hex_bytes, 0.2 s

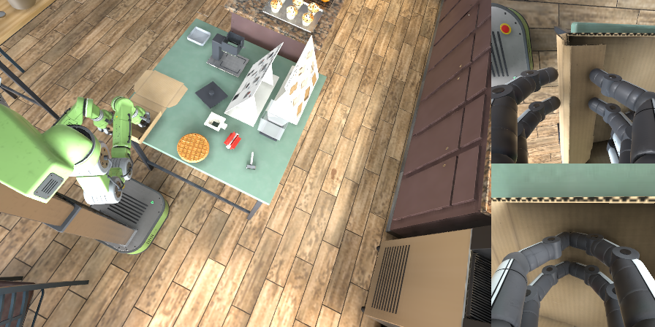R -434 1289 757, 11 95 27, -41 30 -86, 0, tips 18 -7 146, 18 2 144, -18 0 143, -18 -8 146. L -578 1255 691, 9 98 19, 41 -21 89, 32, tips 18 24 146, 18 -24 146, -18 -22 147, -18 26 146. Base. Camera 2064, 10 92 37, 99 -11 0

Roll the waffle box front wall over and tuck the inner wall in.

800800800800800800FEF8008008008008008008008008008008008007FE80280B81A7F9800BC7800800800800800800800800800800800800800800800
